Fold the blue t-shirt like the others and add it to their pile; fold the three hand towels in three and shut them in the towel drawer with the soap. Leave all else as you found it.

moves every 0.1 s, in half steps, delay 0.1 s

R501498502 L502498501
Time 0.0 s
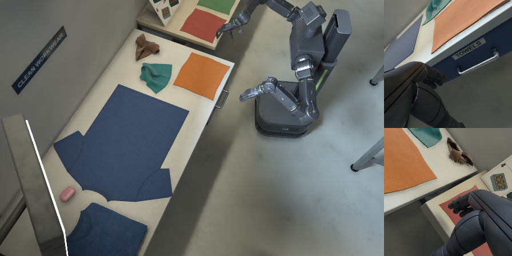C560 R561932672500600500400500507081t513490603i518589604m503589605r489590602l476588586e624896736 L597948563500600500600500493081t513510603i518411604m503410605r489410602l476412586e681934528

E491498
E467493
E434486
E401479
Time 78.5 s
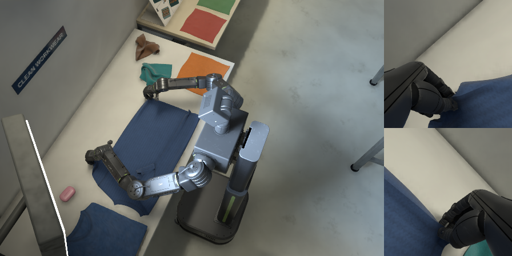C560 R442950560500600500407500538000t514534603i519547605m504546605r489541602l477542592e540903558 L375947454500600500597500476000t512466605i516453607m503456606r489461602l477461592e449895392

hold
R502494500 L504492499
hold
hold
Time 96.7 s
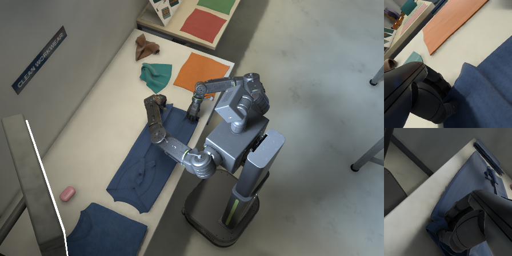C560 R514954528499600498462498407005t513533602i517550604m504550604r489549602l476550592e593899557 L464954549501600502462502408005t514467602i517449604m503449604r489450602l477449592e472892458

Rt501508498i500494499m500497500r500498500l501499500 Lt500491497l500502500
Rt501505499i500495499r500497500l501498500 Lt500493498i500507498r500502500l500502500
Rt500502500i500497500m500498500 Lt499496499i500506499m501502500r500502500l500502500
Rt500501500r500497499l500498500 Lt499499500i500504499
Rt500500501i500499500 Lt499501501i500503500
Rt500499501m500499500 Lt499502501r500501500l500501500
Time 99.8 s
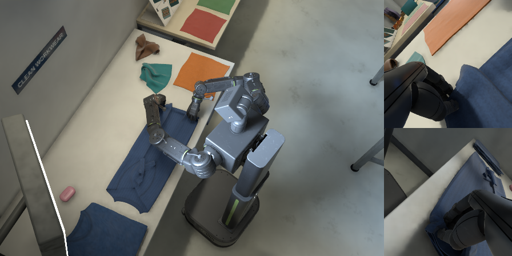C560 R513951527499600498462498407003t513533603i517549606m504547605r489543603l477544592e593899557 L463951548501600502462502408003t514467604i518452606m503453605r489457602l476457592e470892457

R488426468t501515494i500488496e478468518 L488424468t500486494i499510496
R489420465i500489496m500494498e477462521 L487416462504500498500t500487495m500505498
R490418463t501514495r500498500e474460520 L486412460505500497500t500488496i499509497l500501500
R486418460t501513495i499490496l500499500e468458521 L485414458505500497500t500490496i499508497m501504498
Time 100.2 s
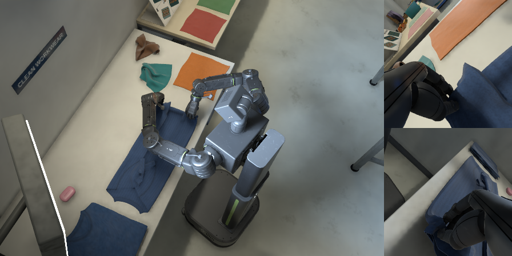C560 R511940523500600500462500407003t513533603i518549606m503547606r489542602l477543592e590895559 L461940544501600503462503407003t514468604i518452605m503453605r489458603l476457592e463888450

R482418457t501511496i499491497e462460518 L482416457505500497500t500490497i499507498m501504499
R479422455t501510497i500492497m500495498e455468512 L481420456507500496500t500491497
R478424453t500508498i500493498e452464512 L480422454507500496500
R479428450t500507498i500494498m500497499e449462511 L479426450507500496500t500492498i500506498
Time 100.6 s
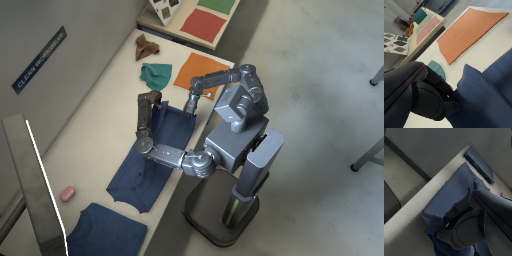C560 R508927516500600500462500407003t513532604i518548606m503546606r489541603l477542592e585888562 L458927537502600506463507408003t514469604i517452606m504454606r489459602l476458592e456884441

R479428448t500506499 L478430446506500495500t500494498i500505498m500503498
R479430448t500505499i500495499r500499500l500499500e444462505 L478432444507500496500t499495499i500504499m500502499
R476432445t500504499i500496499e441456504 L477434442507500496500t499496499
R473434444r500498500e436458499 L476434440507500496500t499496499i500503499
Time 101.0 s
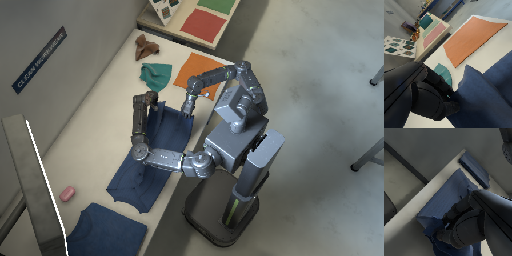C560 R504916508500600500462500407004t513531605i518548606m503546606r489541603l476542592e577883564 L455916529504599510463511408004t514469605i517452606m504454606r489459602l476458592e451881432

R472436442t500504499 L474436437507500496500t499496499r501501500l500501500
R473438440t500504499 L473436435507502496500t499497499
R474442437t500503499e434460490 L471438436507502496500
R475448439500500500500e435452489 L475444439507502496500
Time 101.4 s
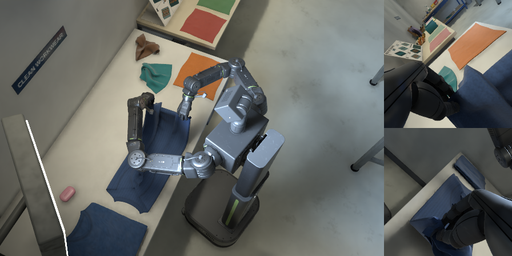C560 R500906499500600500462500407004t513530605i518547606m503545606r489539603l476541592e567877563 L451906520505599514463515408004t513470605i517453606m504454606r490459603l476459592e448878422

R478454444 L479452443507500496500
R482464457 L486464456
R490474472 L491476469t499497499
Ri500498499
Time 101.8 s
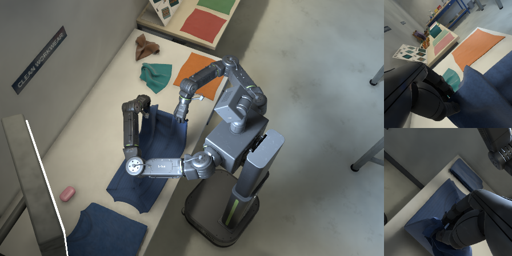C560 R496899491500600500462500407004t513530605i518547606m503545606r489539603l476541592e558870562 L447899512507598518463519409004t513470605i518453605m504454606r490460603l476459592e446876413

Li500502500
L501496497
hold
hold
hold
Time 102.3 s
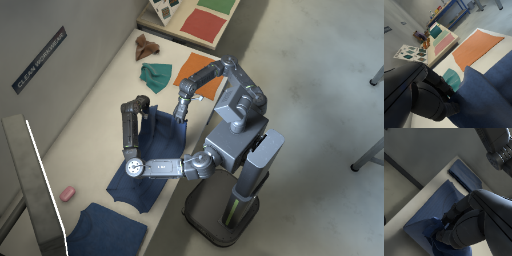C560 R496898490500600500462500407004t513530605i518547605m503545606r489539603l476541592e556869561 L446898510507598518463519409005t513471605i518453606m504454605r490460603l476459592e446875411

hold
hold
L504498503
R503500501
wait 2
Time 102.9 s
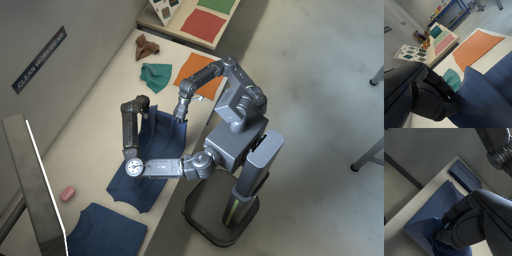C560 R496898490500600500462500407004t513530605i518547605m503545606r489539603l476541592e556869561 L446898511507598518463519409005t513471605i518453606m504454605r490460603l476459592e446875412

hold
B500501500
B498508500
B495519500
R501498493 L501498493502500499500 B492531500
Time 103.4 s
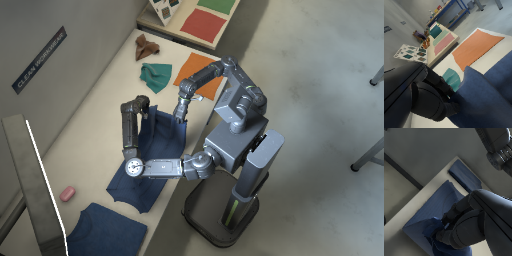C560 R495898489500600499462499407004t513530605i518547605m503545606r489539603l476541592e556869560 L446898510507598517463519409005t513471605i518453606m504454605r490460603l476459592e446875410

Le498494501 B489541500
B486550500
B485556500
B484560500
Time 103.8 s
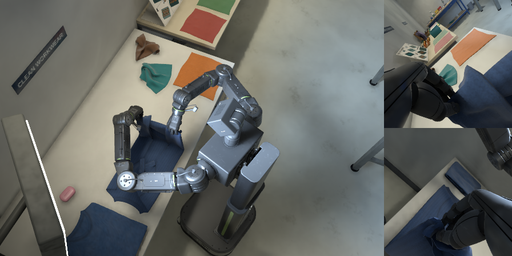C560 R487898471500600500462500407004t513530605i518547605m503545606r489539603l476541592e549869544 L438898491507598518463520409005t513471605i518453606m504454605r490460603l476459592e438875394

B484561500
B484560500
L502500499 B485556500
B486551500
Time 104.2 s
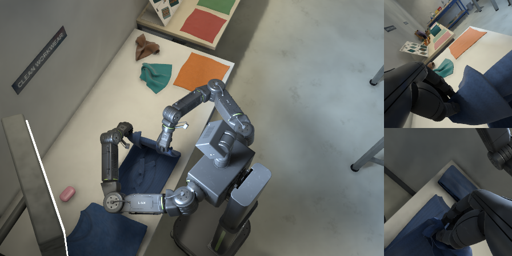C560 R476898446500600500462500407004t513530605i518547605m503545606r489539603l476541592e538869520 L427898466508598518463520409005t513471605i518453606m504454605r490460603l476459592e427874370

B489543500
B491532500
B494521500
hold
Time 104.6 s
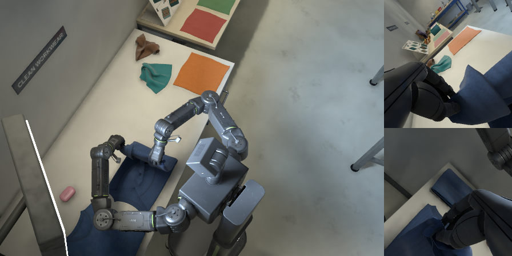C560 R468898430500600500462500407004t513530605i518547605m503545606r489539603l476541592e530869502 L419898450508598519463520409005t513471605i518453606m504454605r490460603l476459592e419874353

hold
hold
hold
hold
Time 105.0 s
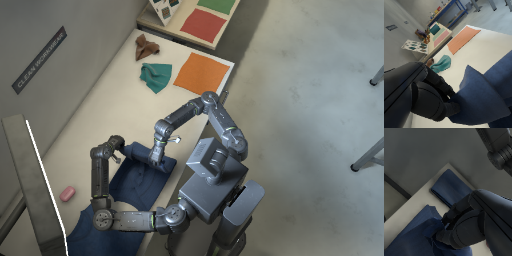C560 R469898430500600499462500407004t513530605i518547605m503545606r489539603l476541592e529869500 L420898451507598518463520409005t513471605i518453606m504454605r490460603l476459592e419874351

hold
hold
hold
L503498501
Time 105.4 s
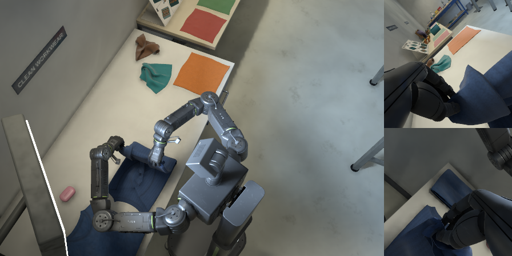C560 R468898429500600500462500407004t513530605i518547605m503545606r489539603l476541592e529869500 L419898450507598518463520409005t513471605i518453606m504454605r490460603l476459592e419874350

hold
hold
hold
hold
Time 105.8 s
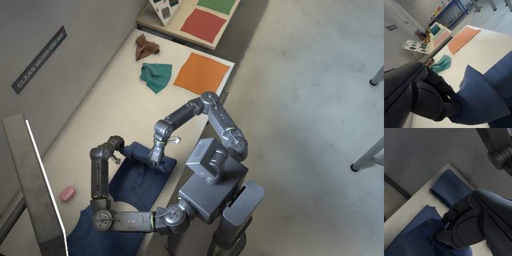C560 R468898429500600500462500407004t513530605i518547605m503545606r489539603l476541592e529869500 L419898450507598518463520409005t513471605i518453606m504454605r490460603l476459592e419874350

R502500499 L502500499
R500502496 L500504496
R496508488 L498508488502500499500
R491516478502500499500 L492516475505500497500
R484526465504500500500 L486526464508500498500
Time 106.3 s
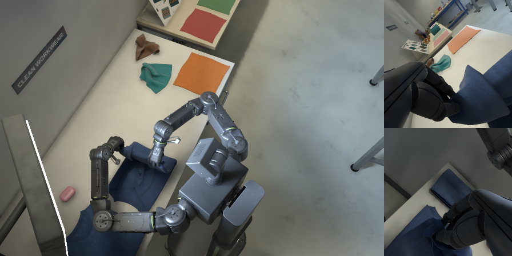C560 R468899429500600500462500407004t513530605i518547605m503545606r489539603l476541592e528870500 L419899449508598519463520409005t513471605i518453606m504454605r490460603l476459592e419875350

R479538455506500499500 L480536454510500497500
R476546449508500498500 L477544447511500494500
R475552448508500498500 L474550446511502494500
R476556449508500498500 L472554447511502494500
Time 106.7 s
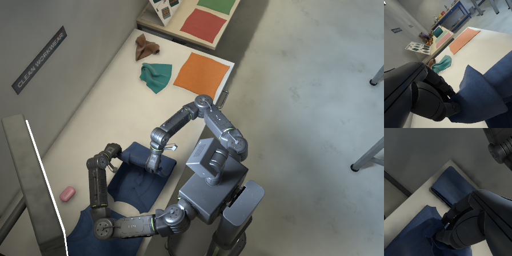C560 R464905422502600503462503407004t513530605i518547605m503545606r489539603l476541592e522871496 L416904442510597524464526410005t513471605i518453606m504454605r490460603l476459592e420878342

R479558450508500498500 L474558450512500496500
R481558451508500498500 L477558451512500496500
R482560453510500497500 L482560453512500496500
R483562455510500497500 L483562455509500495500
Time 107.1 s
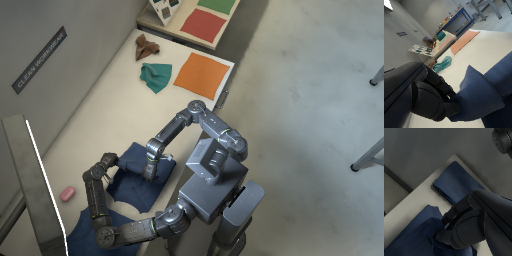C560 R460914414504600508462508408004t513530605i518547605m503545606r489539603l476541592e514875490 L411914434512595530464533413004t513471605i518453606m504454605r490460603l476459592e422883334

R482564457510500497500 L485566458509500495500
R482566462510500497500 L484570461509500495500e519528476
R482568466510500497500 L485572463510500497500e518528482
R483570468512500498500 L486574464510500497500
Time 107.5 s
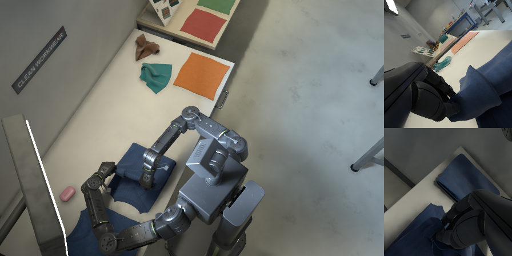C560 R457925408506599513463514408004t513530605i518547605m503545606r489539603l476541592e508879483 L408924428515592535465538415004t513471605i518453606m504454605r490460603l476459592e426888329

R487572471512500498500e471520457 L486574464510500497500
R491572473512500498500 L485574467510500497500
R492568477510500497500 L489572470510500497500
R493562481508500498500 L492566472510500497500
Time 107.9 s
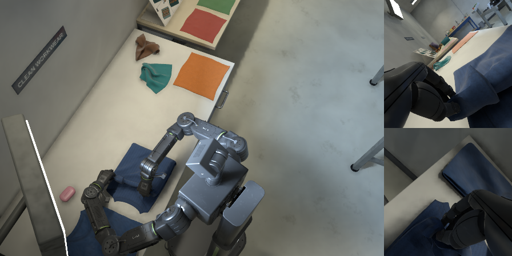C560 R455936403508598520463521409004t513530605i518547605m503545605r489539603l476541592e503882476 L406936423517590540466544417004t513471605i518453606m504454605r490460603l476459592e429893327

R495548487506500499500 L496552479
R498534492 L498536488504498498500
R500520496 L501520493
hold
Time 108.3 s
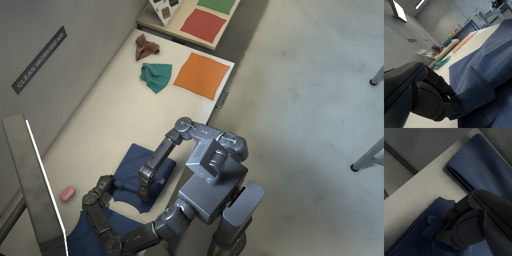C560 R453944401509597523463525410004t513530605i518547605m503545605r489539603l476541592e501886472 L404944420518588544467547419004t513471605i518453606m504454605r490460603l476459592e431898327

hold
hold
Rl500499500
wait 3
R502500499 L503498501498500501500
R502502499496500502500 L501500502495500503500
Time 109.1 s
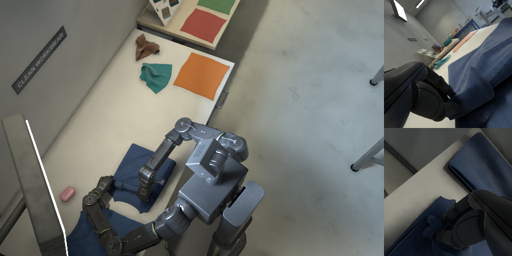C560 R453945401509597523463525410004t513530605i518547605m503545605r489539603l476540592e501886471 L404945419518588544467547418004t513471605i518453606m504454605r490460603l476459592e432898327

R504504498493500504500 L501502502489502506500
R504506498488502504500 L502504504481502507500
R503510501485502506500 L504506503476500510500
R504512503481500507500 L505508504471500513500
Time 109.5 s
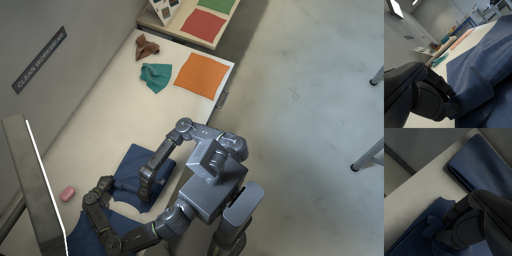C560 R453946401508598520463522410004t513530605i518547605m503545605r489539603l476540592e502887472 L404946420517590539465543416005t513471605i518453606m504454605r490460603l476459592e431897328

R502512504480500508500 L504508503469500514500
R504512503480500508500 L503508505467500515500
R503512501480500508500 L503508505469500514500
R503512501481500507500 L505506504472500512500e482476521
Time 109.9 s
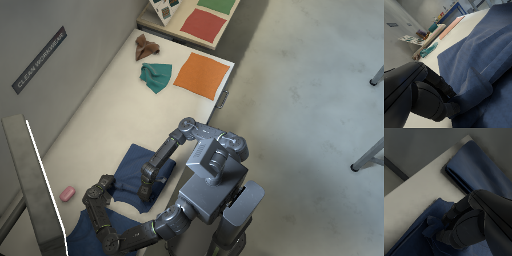C560 R453948401504599510462511408004t513530605i518547605m503545605r489539603l476540592e506891474 L404948420510597524463526411005t513471605i518453606m504454605r490460603l476459592e428894330

R503510501 L504506503478500509500
R503506501491500505500 L503504501485500506500
hold
R502500499496500502500 L503500501496500502500
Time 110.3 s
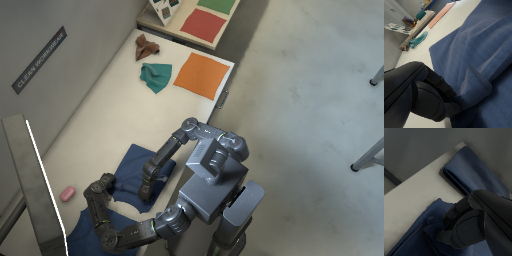C560 R453949401501600502462502408004t513530605i518547605m503545605r489539603l476540592e510894476 L404949420505599511462512408005t513471605i518453606m504454605r490460603l476459592e426891332

hold
hold
hold
R504500500l500501500 L504498500498500501500m500501500
Rt500498500i500504501m500505501r499507501l498505501 L504498500496500502500t500502500i500496500m500495501r499494501l499494501
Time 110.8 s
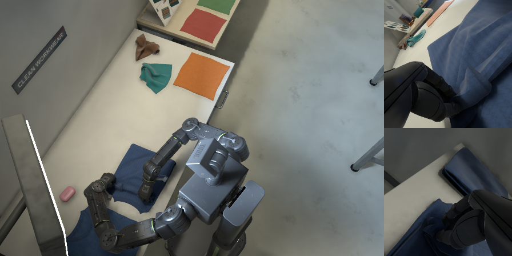C560 R453949401500600500462500407004t513530605i518547605m503545605r489539603l476540592e510895476 L404949420504599510462511408005t513471605i518453606m504454605r490460603l476459592e426890332

R504500498498500501500t500488500i500514501m500515501r499517501l498518502 L504498498495500503500t500511500i500486500m500485501r499485501l498482502
R503500496496500502500t500482500i499520500m500520500r499526500l500524500 L504500498491500505500t500517500i500480500m500482500r500475501l500476500
R502500495495500503500t500483499m501515499r500519499l502523499 L503500496487498505500t500515499i500483499m500485499r500478499
R500500491492500502500t500488499i500509499m501510499r502509499 L500500496485498506500m500490499l501490499
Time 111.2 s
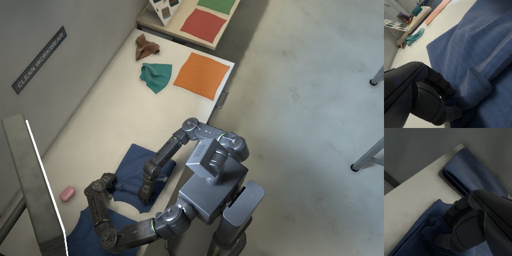C560 R453950400500600500462500407026t513520605i518559606m503558606r488555604l474556594e510895476 L404949420503600507462508408026t513480605i518441606m504442606r489445604l475443594e426890333

R497502486492500502500t500496499r501507499l501507499 L496502488485498506500l501493499
R494504480491500505500t500499500m500503500 L494504480485500506500
R492504475491500505500 L492506475488500506500
R491502473r500501500 L491504471491500505500
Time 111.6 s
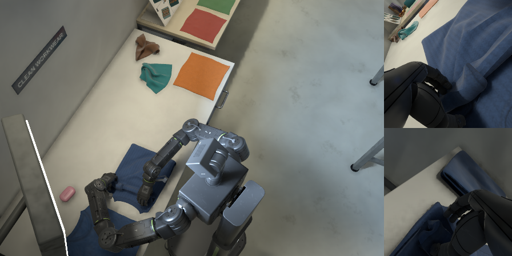C560 R452950398499600496462496408045t513510604i518568605m504568605r489568602l476570592e511897475 L404950418500600499462499407044t513489604i518432605m504432605r489432602l476431592e425889333

R489500470 L491502471
R488500468 L490500469
R488500468498500501500t500502500 L489500470498500501500
R490500467 L488498468
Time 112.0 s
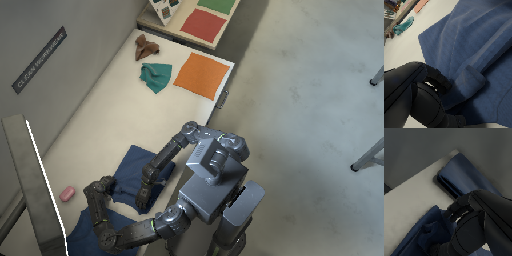C560 R450950394498600493462493408046t513509604i518568605m504568605r489569602l476570592e509898472 L402950413498600496462495407045t513489604i518431605m504432605r489432602l477430592e425888331

R489498470t500502500 L489498470
R490498472t500502500 L490498472i500501500
R492498475 L491498473
R493498479t500502500 L492498477m499500500
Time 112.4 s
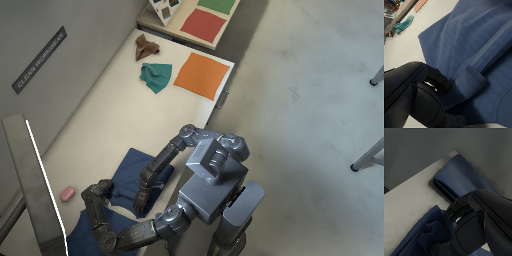C560 R448950389498600492462492408046t513510604i518568605m504568605r489569602l476570592e506899468 L399950408498600495463495407045t513489604i518431605m504432605r489432602l477430592e425887328

R495498482 L495498482
R497496486502500499500 L495496487i500501501
R497492486 L496492488502500499500
R498488488504500500500 L496488488
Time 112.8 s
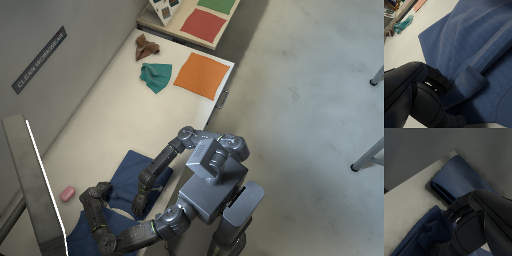C560 R447950386498600493462492408045t513511604i518568605m504568605r489569602l476570592e505899465 L398950405498600495462495407045t513489604i518432605m503432605r489432602l477430592e426886326

R498482488504500500500e490498485 L497482490504500498500
R498478488506500499500e492500484 L498476492m501500500
R500472491 L499468494i500500499
R501466493504500498500t500499500 L501464493502500499500
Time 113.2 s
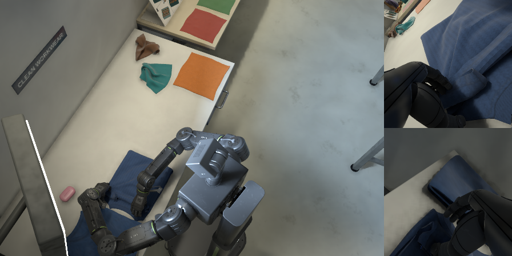C560 R446948384498600495462495408044t513511604i518568605m504568605r489569602l476570592e503898463 L397948404499600497462496407045t513489604i518432606m503432605r489432602l477430592e426885325

R500462496504500498500 L501462493504500498500
R500460496505500497500 L502462495i500499500
R500462496 L503462496
R501466497504500500500 L501466497502500499500
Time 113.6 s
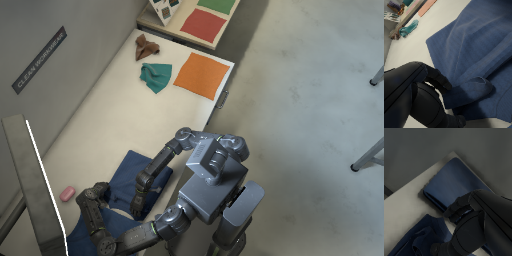C560 R445943383500600497462497407045t513511604i518568605m504568605r489569602l476570592e501896462 L397942403500600498462498407045t513489604i518432605m504432605r489432602l477430592e426883323

R502474499 L501472497
R502480499502500499500 L502478499
R502488499502500499500
hold
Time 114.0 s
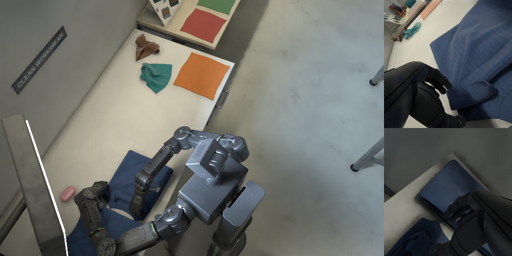C560 R445938383500600499462499407045t513511604i518568605m504568605r489569602l476570592e500894462 L397938402500600499462499407045t513489604i518432605m504432605r489432602l477430592e426881321

hold
hold
B500500499
B497504492
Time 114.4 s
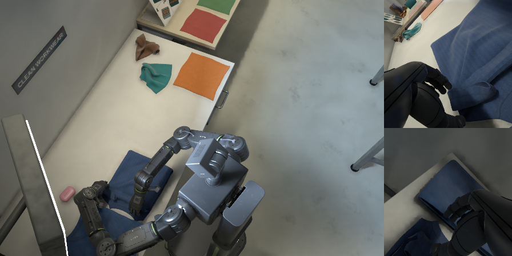C560 R445938383500600500462500407045t513511604i518568605m504568605r489569602l476570592e499893462 L397937402500600499462499407045t513489604i518432605m504432605r489432602l477430592e426881321

B492510478
B487517461
B483523448
B479528438
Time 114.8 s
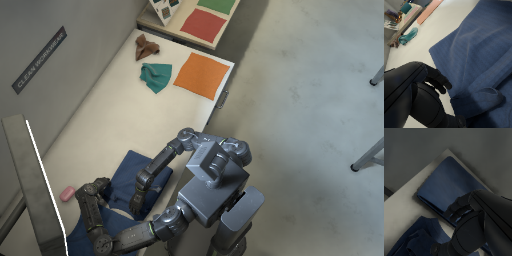C560 R446938384500600500455500411045t513511604i518568605m504568605r489569602l476570592e504893459 L399937408500600499455499411045t513489604i518432605m504432605r489432602l477430592e422881324

B477531432
B477532430
L503498500 B479531433
B481527439
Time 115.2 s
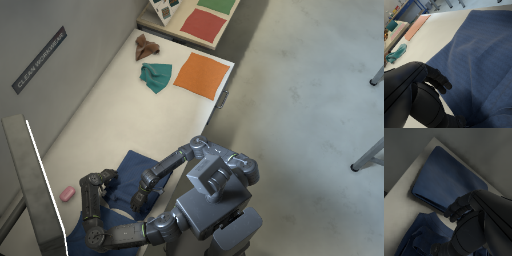C560 R447938386500600500438500422045t513511604i518568605m504568605r489569602l476570592e519893449 L406937419500600499438499422045t513489604i518432605m504432605r489432602l477430592e412881332

B483522449
B487516463
B493510479
hold
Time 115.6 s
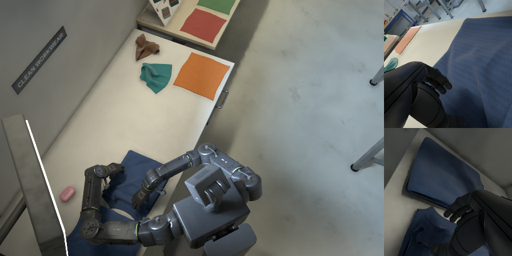C560 R448938388500600500428500431045t513511604i518568605m504568605r489569602l476570592e530893440 L412937426500600499428499431045t513489604i518432605m504432605r489432602l477430592e406881340

hold
hold
hold
hold
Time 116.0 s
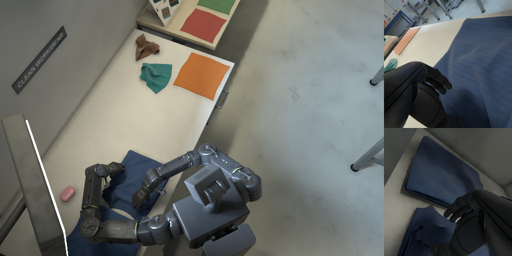C560 R448938389500600500427500431045t513511604i518568605m504568605r489569602l476570592e530893439 L412937427500600499427499431045t513489604i518432605m504432605r489432602l477430592e405881341

hold
hold
hold
hold
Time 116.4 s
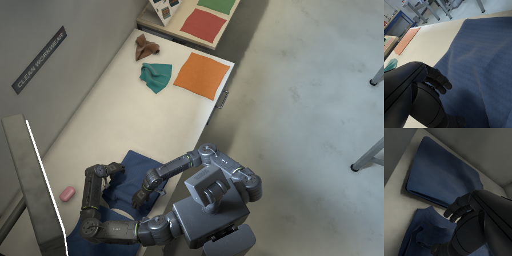C560 R448938389500600500427500431045t513511604i518568605m504568605r489569602l476570592e530893439 L412937426500600499427499431045t513489604i518432605m504432605r489432602l477430592e405881341

hold
R504496501500504500500t500498500i500502500m500502500r500502500l501502500 L503498500t500502500i500498500m500498500r500498500l500498500
R506494505500508500500t500495500i500505500m500505500r500505500 L505496504500498500500t500505500i500495500m500495500r500495500l501497500
R510492513500516500500 L505494509500496500500
R514488521500524500500l500502500 L506492515500494500500
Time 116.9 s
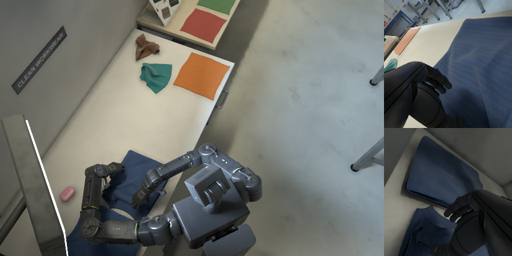C560 R448937389500600500426500433049t512509604i518570605m504570605r489571602l477572592e531893439 L412937427500600499428499431049t513491604i518430605m504430605r489430602l477428592e405881341

R517486531500532500500 L508490519500494500500l500499500
R520484536500536500500l500502500 L508488522500492500500
R521484542500540500500 L508488522502492501500l500499500
R521484542500542500500 L508490522502490501500l500499500
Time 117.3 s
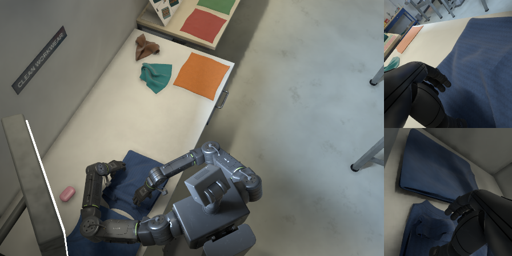C560 R450935393500600500417500444055t512506604i518573605m504573605r489573602l477574592e535893442 L413936429500600499430499429055t513494604i518427605m504427605r489427602l477426592e405881343

R520484539502544501500 L511490521502490501500
R520486539502544501500 L511490521500490500500
R522486537500542500500 L512492524500492500500
R522486537500542500500 L512492524500492500500
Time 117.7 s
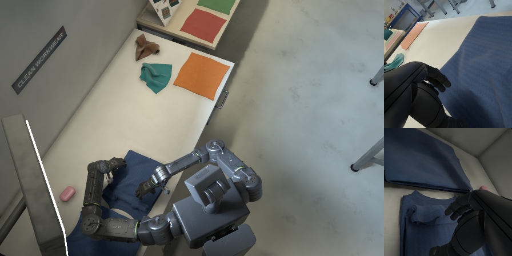C560 R453933400500600500406500465055t513506604i518573605m504573605r489573602l477574592e540894445 L414935433500600499434499425055t513494604i518427605m504427605r489427602l477425592e405882345

R522488537500542500500 L510492523500492500500
R522488537500544500500 L510492523502490501500
R520490539500544500500e519502508 L510492523502490501500
R519490538500544500500e516490512 L510494523502490501500
